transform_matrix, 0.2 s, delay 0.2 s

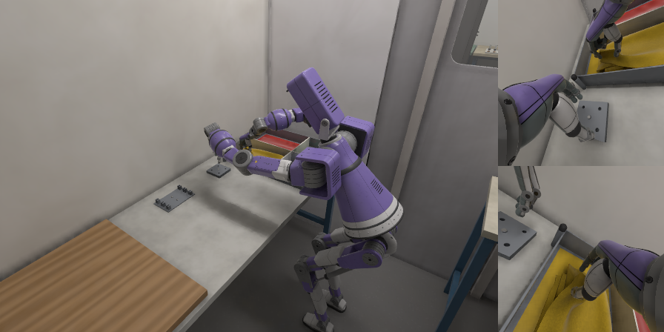R 671 -129 866, 0 0 -100, 99 -11 0, 23, tips 15 20 124, 15 73 125, 7 44 74, -10 40 66. L 700 67 904, -6 8 -99, -58 81 10, 70, tips 15 -4 125, 21 -89 125, 4 -89 125, -13 -90 122. Base. Camera -335 1154 1760, 52 -68 -52, -80 -60 -2
right matrix: 0.112 0.994 0.004 0.671 0.994 -0.112 -0.003 -0.129 -0.002 0.005 -1.000 0.866; gripper: 0.023; thumb: 0.015 0.020 0.124; index: 0.015 0.073 0.125; middle: 0.007 0.044 0.074; ring: -0.010 0.040 0.066
left matrix: -0.810 -0.583 -0.060 0.700 -0.586 0.806 0.080 0.067 0.002 0.100 -0.995 0.904; gripper: 0.070; thumb: 0.015 -0.004 0.125; index: 0.021 -0.089 0.125; middle: 0.004 -0.089 0.125; ring: -0.013 -0.090 0.122
base: 0.000 0.000 0.000

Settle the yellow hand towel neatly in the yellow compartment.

right matrix: -0.138 0.989 0.047 0.670 0.990 0.138 -0.009 -0.136 -0.015 0.045 -0.999 0.884; gripper: 0.025; thumb: 0.015 0.019 0.124; index: 0.015 0.074 0.126; ring: -0.010 0.040 0.065
left matrix: -0.810 -0.583 -0.060 0.700 -0.586 0.806 0.081 0.067 0.002 0.101 -0.995 0.904
